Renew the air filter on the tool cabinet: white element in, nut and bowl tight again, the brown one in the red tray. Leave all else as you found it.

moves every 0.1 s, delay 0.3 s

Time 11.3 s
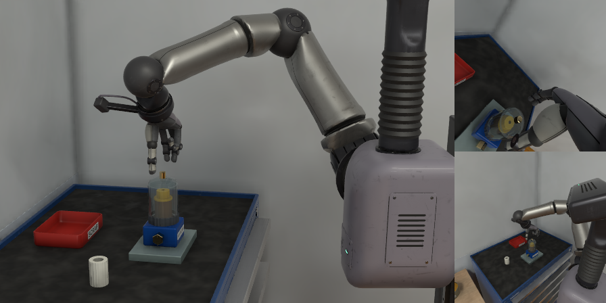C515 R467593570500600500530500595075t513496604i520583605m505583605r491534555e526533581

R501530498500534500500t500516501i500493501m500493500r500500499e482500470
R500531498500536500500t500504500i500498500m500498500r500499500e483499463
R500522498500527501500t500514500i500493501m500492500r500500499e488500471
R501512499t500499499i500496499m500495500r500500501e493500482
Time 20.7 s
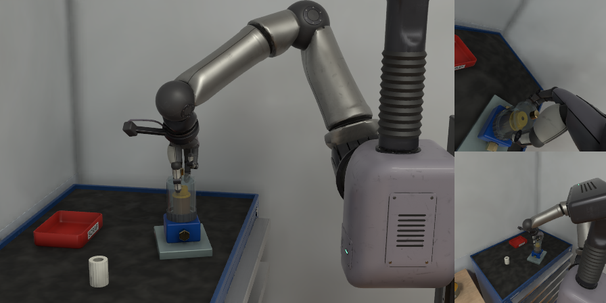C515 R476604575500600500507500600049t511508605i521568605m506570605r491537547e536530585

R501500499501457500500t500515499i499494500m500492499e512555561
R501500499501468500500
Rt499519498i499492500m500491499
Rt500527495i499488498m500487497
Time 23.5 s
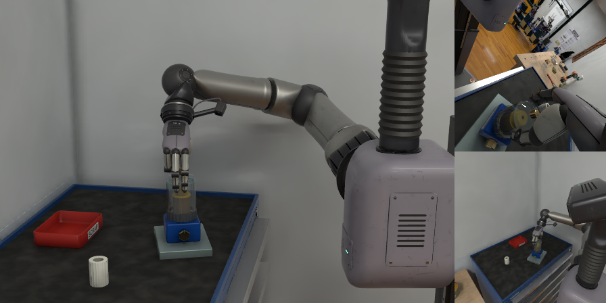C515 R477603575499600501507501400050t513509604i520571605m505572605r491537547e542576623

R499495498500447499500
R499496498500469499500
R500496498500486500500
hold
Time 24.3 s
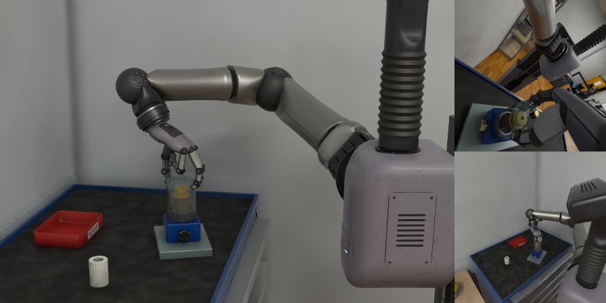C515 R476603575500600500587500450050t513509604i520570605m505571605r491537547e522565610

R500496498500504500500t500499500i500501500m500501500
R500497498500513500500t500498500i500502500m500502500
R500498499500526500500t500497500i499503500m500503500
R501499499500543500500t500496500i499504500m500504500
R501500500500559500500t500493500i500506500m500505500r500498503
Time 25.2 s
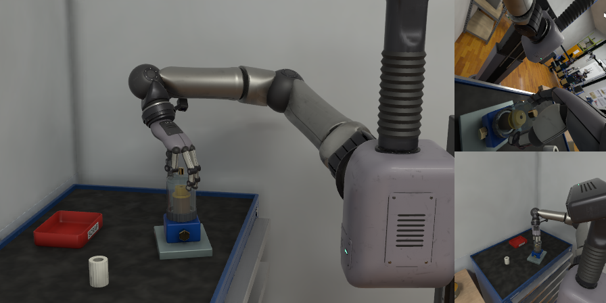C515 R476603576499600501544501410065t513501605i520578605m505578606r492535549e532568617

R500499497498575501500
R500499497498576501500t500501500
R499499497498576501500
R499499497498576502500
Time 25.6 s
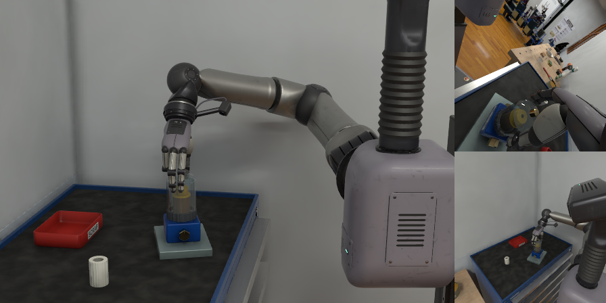C515 R476603576500600502475502403066t513500605i520578605m505578606r492534554e544576623

R499498498499576502500
R499498498499577502500
R499498499499577502500e480468494
R499499499499577503500
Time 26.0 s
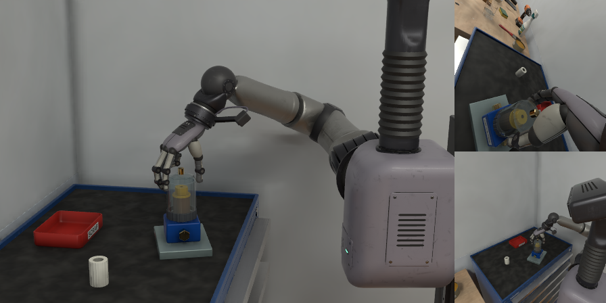C515 R477603575501600502412502452065t513501605i520578605m505578606r492534555e552586626

R499499498500576503500
R498499498500576502500e457439471
R499499498501576502500
R499499499501576501500e462435454
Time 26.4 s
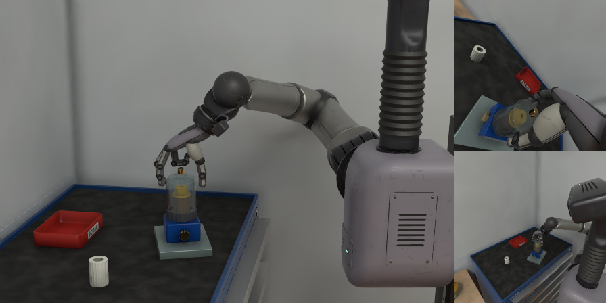C515 R477603575502600500405502532065t513501605i520578605m505578606r492534555e548579625

R500499499502576501500e469433445
R500499500502576501500e478432437
R501498500502577501500e483438430
R501498500502575502500t500502500i500497500m500498500e487448429
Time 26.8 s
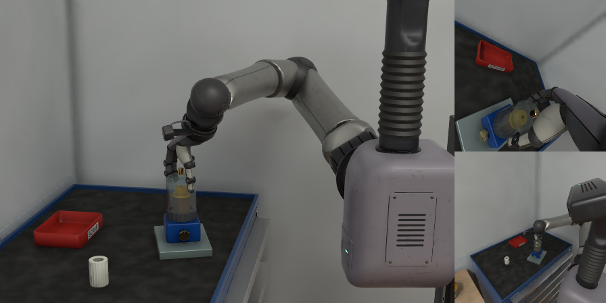C515 R476604575501600499458502591065t513501605i520578605m505578606r492534555e534560615

R500497500502564502500t500509500i500495500m500496499e490462437
R500497499501549502500t500502500i500497500m500497500e493474450
R499497499500530501500t500503500i500495500m500495500e496484466
R500498499500515501500t500498500i500495500m500495500
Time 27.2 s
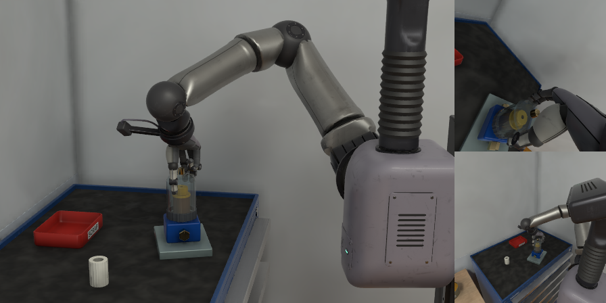C515 R476604575501600500538500593063t513502605i520577605m505577606r492534555e528540594

Rm500495500e501493485
R500499499500497500500t500505500
R500499499500482500500t501521498i500491499m500491498r500500498
R500499498500464500500t502535493i499484498m500485496
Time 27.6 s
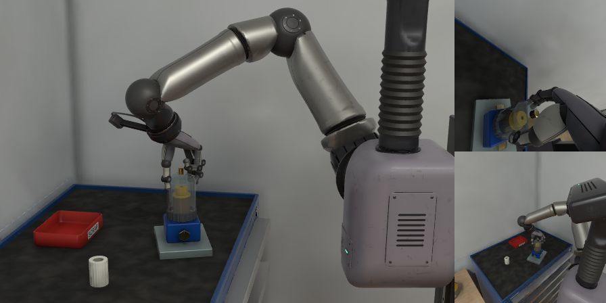C515 R476603575500600500567500574055t513504605i520571605m505571605r492534555e526533581

R501499499500446500500t503538491i499481497m500482495r500500497e525496520
R501499499500434500500t503539489i498479496m500479494e533500533
R501499500500427500500t503537490m499480495r500500498e534515555
R501499499501424500500t502534491i498481497m499482495r500500498e531538575
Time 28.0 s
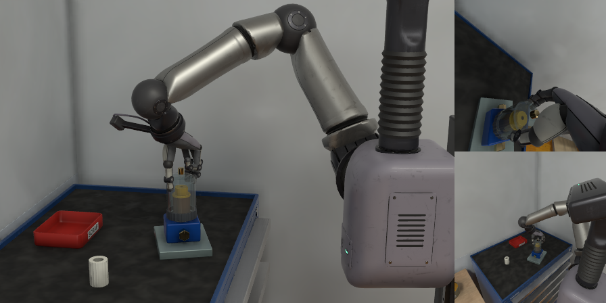C515 R476604575500600500549500587050t513508605i520570605m505570605r492534554e528531580

R500499498501423500500t501528494i499486498m500486497r500500498e527566590
R500499498500423501500t499521497i500489499m501490498r500500498e524592591
R500499498500423501500t498515499i500492500m501493499r500501498e523610580
R501499498500424501500t498511499i500494500m500494499r500501498e523615561
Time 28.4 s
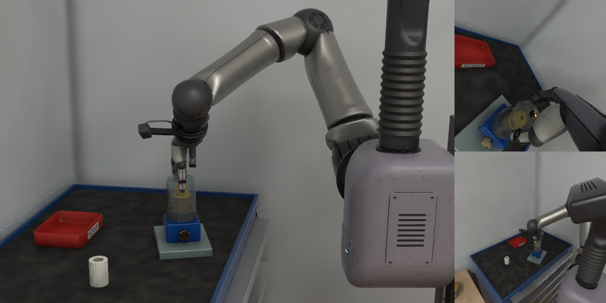C515 R476603575501600500474501597049t514507605i519569605m504569605r492534551e538534594

R501499498500424501500t499508500i499495500m500495500r500501498
R501500500500424501500t501509500i499493500m500493499
R501500501500424501500t502516498i499490499m500490498
R501500501500423501500t503527495i499485498m500485496
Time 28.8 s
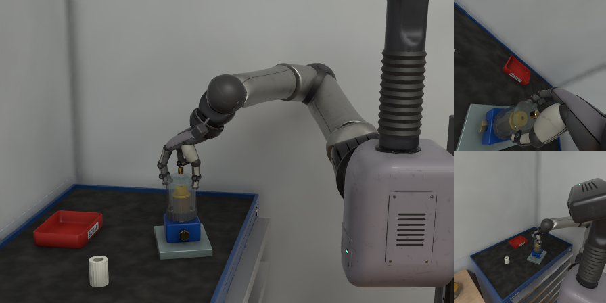C515 R476603575501600500411501545051t511507604i520570605m505571605r492535549e545564620

R501500501500423501500t503538490i499479497m500480495r500501500
R501499500500422501500t502536491i499480497m500481495
R500499500499422501500t502533492i499481497m500482496e483478496
R500499500499422500500t501528495i498484498m500485497r500500499
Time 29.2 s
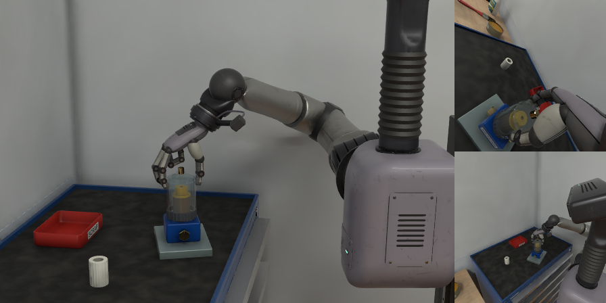C515 R476603575501600501406501465050t513508604i520570605m505570605r492535548e552586626

R500499499499423500500t501521497i498488499m500488498
R500498499499422499500t500515499i499490500m500491499
R500497500499422499500t500511499i499493499m500493499
R500497499500422499500t500508499i500493499m501494499
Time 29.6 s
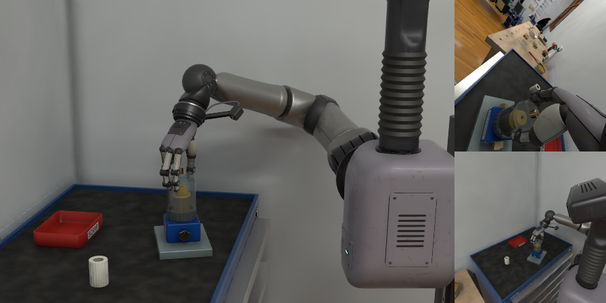C515 R476603575500600501463501407050t513508605i520570605m505570605r492536547e549582625

R500496499500422499500t500510499i499491499m501491498
R500495499500426499500t500517498i499487499m500487498r500500501
R500495499500445498500t501526495i498483498m500483496
Rt501528495i499482498
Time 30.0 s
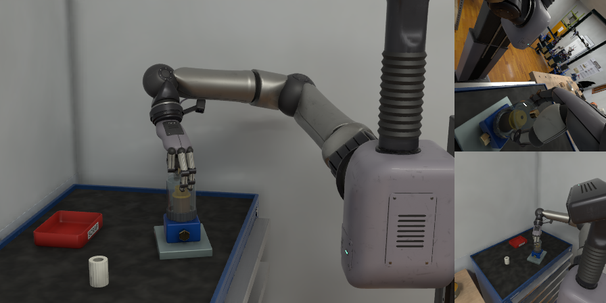C515 R476603575499600501544501410051t513508604i520571605m505571605r492536547e535569619

R500496499501486499500t501527495i499483498
Rt501525496i499484498m500485497r500500499
Rt501522496i498486498m500486497
Rt501520497i498488499m500488498
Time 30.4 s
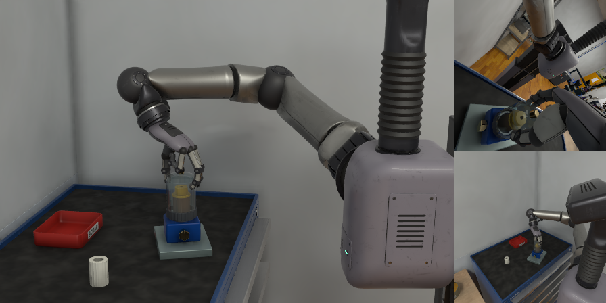C515 R476603575500600499585500448050t513508604i520570605m505570605r492536547e523564611

Rt500514499i499491500m500492499
Rt500505500i500497500m500497500
R501496499501503500500t500499500i501500500m500501500
R501496499501513500500t500498500i500502500m500502500e505505506
R501497499500526500500t500497500i500503500m500503500
R501499499500544500500t500496500i500504500m500503500
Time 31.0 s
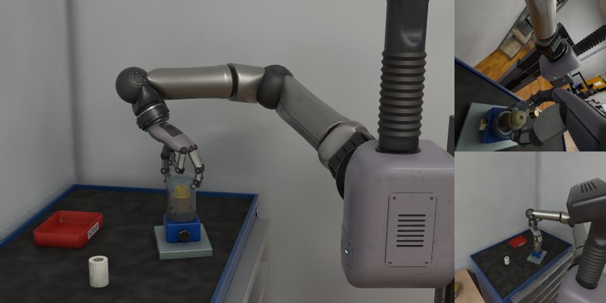C515 R476603575499600500587500450052t513507605i520572606m505572606r492536547e523563610

R501500500500559500500t500493500i500506500m500505500r500499504
R501500499500569500500t500495500i499504500
R501500499499573500500i499502500m500502499r500499504
R501500498499575500500r500499505
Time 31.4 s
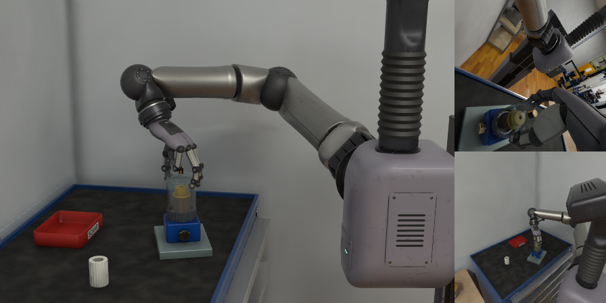C515 R476602575499600500573501432058t513505605i521575606m505575606r492536547e526565613

R501499498498575500500t500501500
R500499497498576501500r500499504
R500499497498576501500r500500502
R499499497498576501500
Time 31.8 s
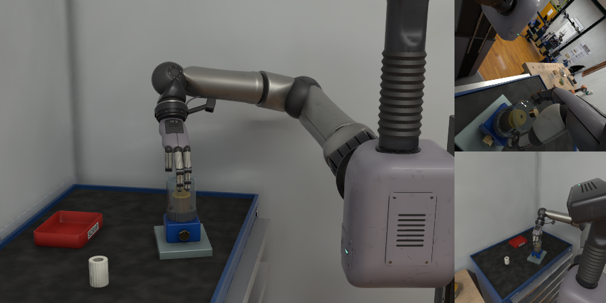C515 R476602576499600502506502400066t512500605i520578606m505578605r492534551e540572622

R499499497499576502500
R499498498499576502500
R499498498499577502500
R499498499499577503500e482467494
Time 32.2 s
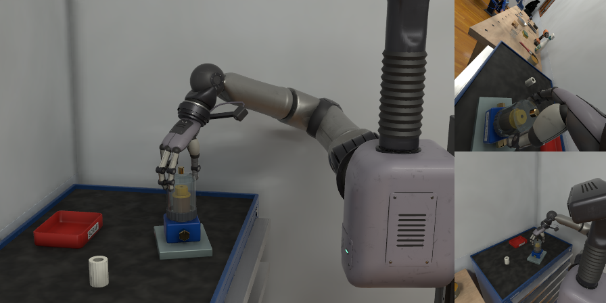C515 R477603576501600502431502428065t513500605i520578606m505578605r492534555e551585626

R499499499500577503500
R499499499500576502500
R498499498500576502500
R498499499500576502500
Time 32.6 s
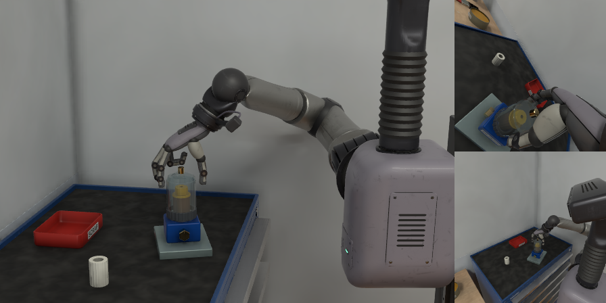C515 R477603575502600501400502501065t513501605i520578606m505578605r492534555e550582625

R499499499501576502500e460441456
R500500499502576501500e467438447
R501499499502576501500e475436438
R501498499502577501500e482440432
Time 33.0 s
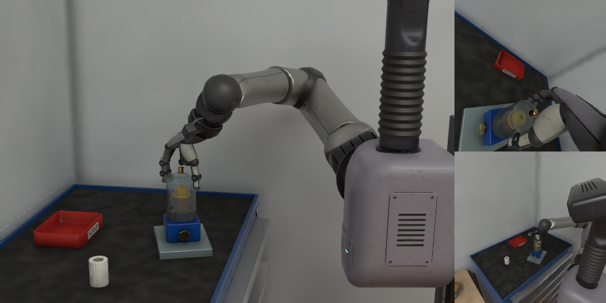C515 R476603575501600499433502574065t513501605i520578606m505578605r492534555e538564618

R501497499502575501500t500502500i500497500m500498500e486448430
R500497500501564502500t500508500m500495500e490462438
R499497500501549502500t500502500i500498500m500497500e493474450
R499498499501530502500t500504500i500496500m500495500e497484466
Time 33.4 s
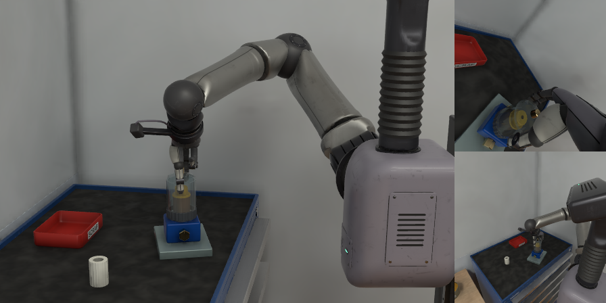C515 R476604575501600500519500598065t513501605i520578606m505578605r492534555e528540595

R500498499500514501500t500499500i500496500m500495500e499489478
Rt500499500i500496500m500495500
R501499499500497500500i500496500m499500500e503494490
R501499499500482500500t500501500i501500500m500499500
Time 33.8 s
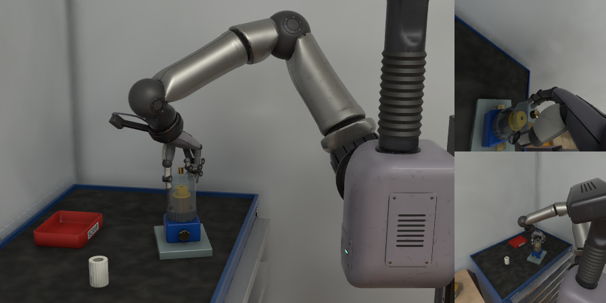C515 R476603575500600500563500577058t512504605i520575606m505574605r492534555e526534583

R501499498500465500500t501516499i500494500m500492499r500500499
R501499498500447500500t502531495i499487499m500485497r500500497e524497521
R501499499500434500500t502538490i498481497m500481495e531502534
R501499499501427499500t502537491e533517555
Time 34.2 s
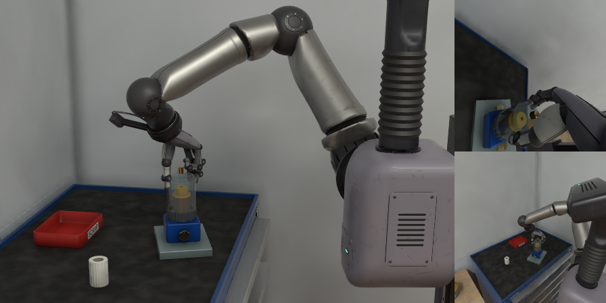C515 R476603575500600500563500578055t512504605i520571606m505572605r492534555e527532580

R501499499501423500500t501537490i498480497m500479495r500500498e531540575
R501499498501422500500t500534491i499483497m500481495r500500498e527567589
R501499498500422501500t499528494i499486498m500485497r500500498e524592591
R501499498500423501500t498520497i499490499m500489498r500500498e522609579
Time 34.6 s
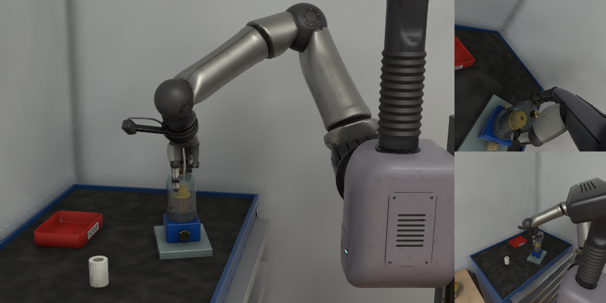C515 R476603575500600500506500600049t514508605i520569605m505570605r492534553e535532588

R501499498500423501500t498514499i499493500m500491499r500500498e523615561
R501499499500424501500t498510499i499494500m500492499r500501498
R501499501500424501500t500507500i499496500m500493499r500501498
R501500501500424501500t501509500i499495500m500492499
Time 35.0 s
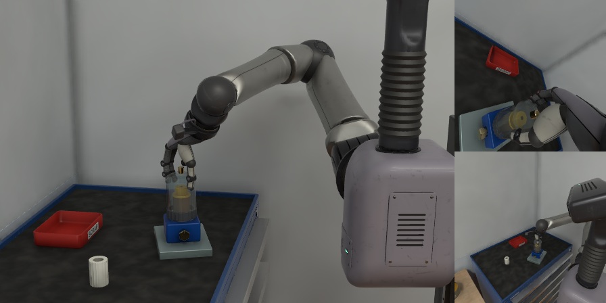C515 R476603575501600499422501562050t513508605i520570605m505571605r492534550e544564620

R501500501500423501500t502516498i499492499m500489498r500501499
R501500501500423501500t502527495i499486498m500484496r500501500
R500500501499423501500t502538490i499480497m500479495
R500499501499423501500t501536491i499481497e482481496
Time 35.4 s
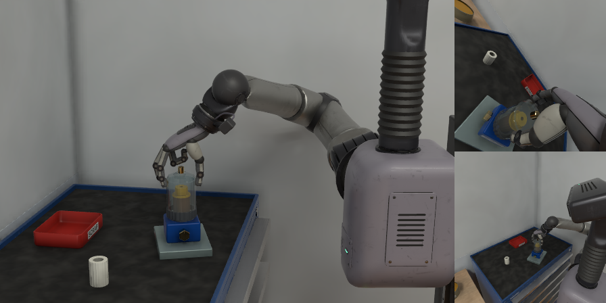C515 R476603575502600500400502495051t512507605i520570606m505571605r492535548e550582626

R500499501499422500500t501532493i498483498m500481496r500500499
R499499500499422500500t500527495i498486498m499484497
R499498500499422499500t499520497i498489499m499487498
R499497500499422499500t499514498i499492499m500490498
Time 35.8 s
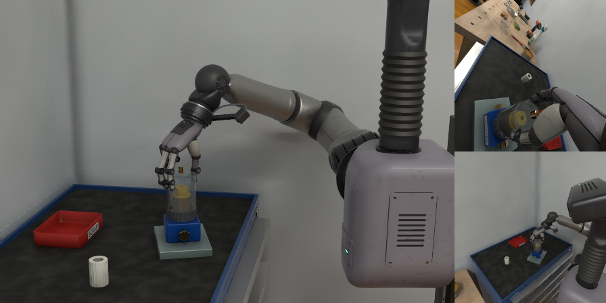C515 R476603575501600501436501423049t513508605i521570605m506570605r492536548e551584626

R499497499499422499500t498510499i499494500m500492499r500501500
R499496499499422499500t498507500i499494500m500492499
R499495499500426499500t498509499i499492499m500490498
R499495498500445499500t499516498i499489499m500487497
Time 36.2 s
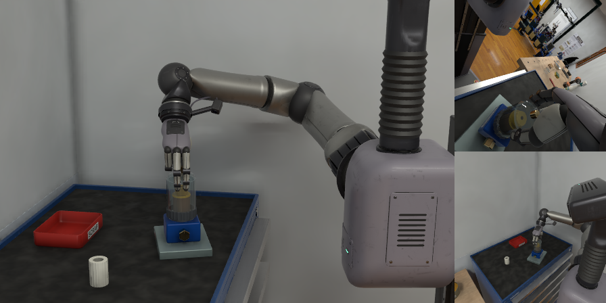C515 R477603575499600501515502401050t513508605i520571605m505571605r492536547e538573621

Rt500527495i499484498m500483496r500499501
Rt500533492i498481497m500480495
Rt500532493
Rt500529494i498483498m500482496r500500499
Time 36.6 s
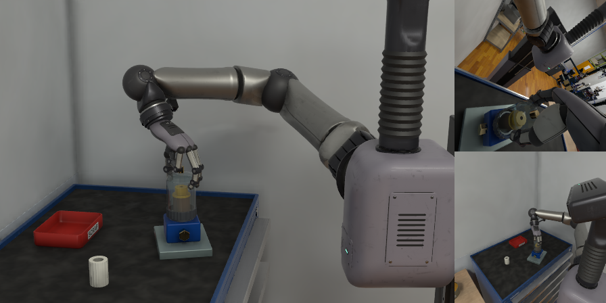C515 R476602575499600500580501440051t513508605i520571605m505571605r492537547e524565612

Rt499525495i499486498m500484496
Rt499518498i499490499m500489498
Rt499506500i499497500m500496500r500500501
R500496498501503500500t500499500i500501500m500501500
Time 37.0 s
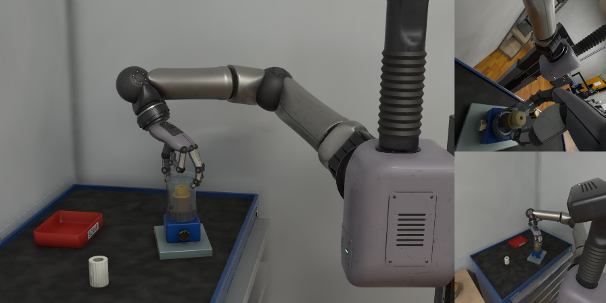C515 R476602575499600500587500450049t513508605i520570605m505571606r492536547e522565611

R500496498501513500500t500498500i500502500m500502500
R500497499501526500500t500497500i500503500m500503500
R501499499500544500500t500496500i499504500m500504500
R501500500500559500500t500493500i499507500m500507500r500499503
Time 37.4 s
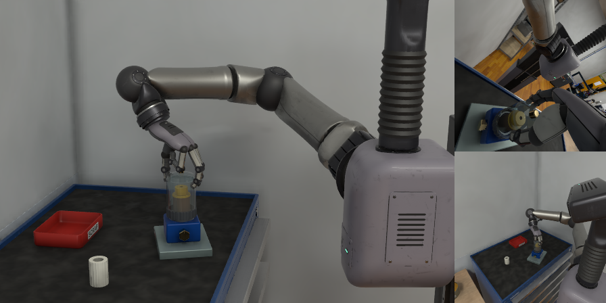C515 R476602575499600500585501447054t514506605i521572605m505573606r492536548e523564611

R501500500499569500500t499495500i499505500m500504500r500499504
R501500499499574500500i500502500r500499505
R501499498499575500500t499500500r500499504
R501499497498575500500r500499504
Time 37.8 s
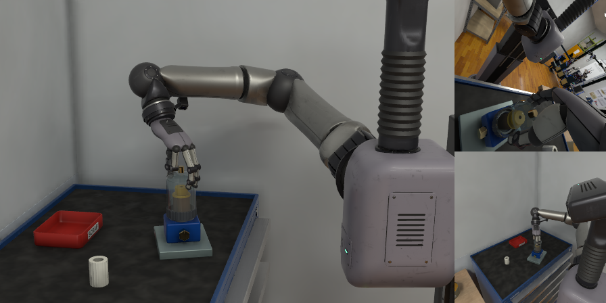C515 R476602575499600501553502415064t513501605i520578606m505578606r492535549e529566615

R500499497498575501500
R500499497498576501500
R500499497498576501500
R499499498499576502500
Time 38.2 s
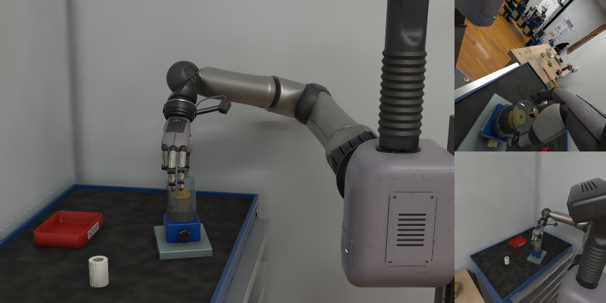C515 R476602576500600502475502403066t513500605i520578606m505579606r492534555e544575623

R499499498499576502500
R499498499499577502500
R499498499499577502500e481468494
R499498499500577503500
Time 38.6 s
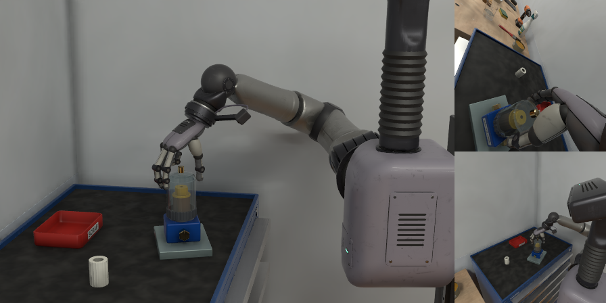C515 R477602575501600502412502452066t512500605i520578606m505579606r492534556e552586626

R498499498500576503500
R498499498500576503500
R499499498500576502500
R500499499501576501500e461437454
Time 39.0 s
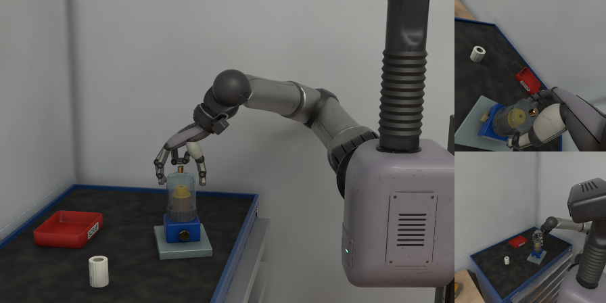C515 R477602575502600500405501532066t512500605i520578606m505579606r492534556e548578625

R500500499502576501500e469433445
R500499499502577501500e478431436
R501498500502577501500e484437430
R501497500502575501500t500502500i500497500m500497500e487448428
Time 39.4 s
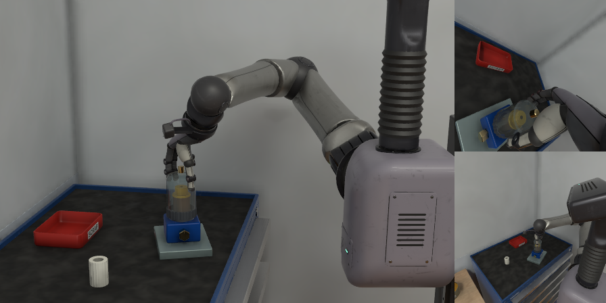C515 R476603575501600499458502591066t512500605i520578606m505579606r492534556e535560615

R500497500501564502500t500503500i500498500m500499499e490462437
R499497499501549502500t501514500i499493500m500494499r500500498e493474449
R499497499501530502500t500505500i500496500r500501500e496484465
R500498499500514501500i500496500m500495500r500500501e499490478
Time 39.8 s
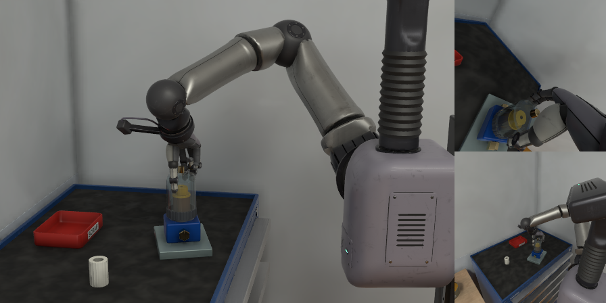C515 R477603575502600500538500593064t513501605i520577606m505577606r492534556e528540594

Rt501495499i500500499m500495500r500500501
R501499500500497500500t501500500m500499500e504494490
R501499499500482500500t501516499i499493500m500493499r500500498e509493496
R501499498500465500500t502532495i499486499m500486497r500500497e516494506
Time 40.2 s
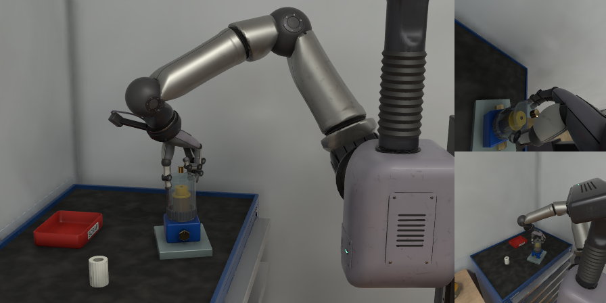C515 R476603575500600500566500575054t512506605i520573606m505573605r492534556e526533581

R501499498500447500500t503538490i499482498m500482495e524497521
R501499499500434500500t502536491r500500498e532501533
R501499500501427500500t501537490i499480497m499479495r500500498e534515553
R501499499501423500500t500533492i499482498m499481496r500500498e531538575
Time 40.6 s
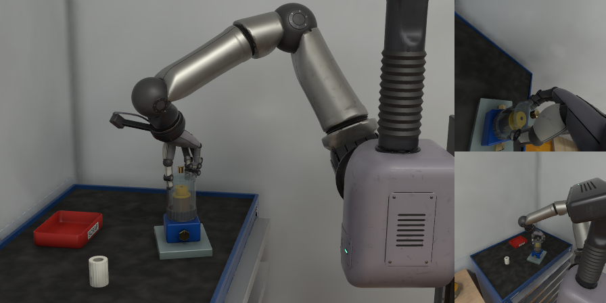C515 R476603575500600500549500587050t514508605i520570605m505571605r492534554e529531579

R501500499501422500500t499528494i499486498m500486497r500500498e527566590
R501500498500422500500t498520496i499490499m500490498r500500498e523592592
R501499498500423501500t497515498i499493500m501492499r500500498e522610580
R501499498500423501500t497511499i499495500m500494499r500500498e523615562
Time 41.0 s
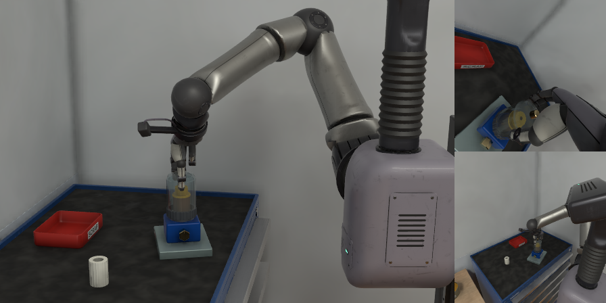C515 R476603575501600500474500597049t515508605i520569605m505570605r492534551e538534594

R501499499500424501500t498508500i499495500m500494500r500501498
R501500501500424501500t500509500i499494500m500491499
R501500501501424501500t501515498i499491499m500489498
R501500501500423501500t502526496i499487499m500485497r500501500
